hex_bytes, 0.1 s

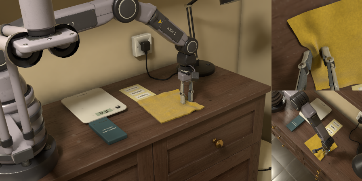R 142 564 1096, 0 100 0, -90 0 -44, 19. Camera 584, -3 43 90, 100 7 0

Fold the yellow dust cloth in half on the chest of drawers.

8028097FD800800800E05
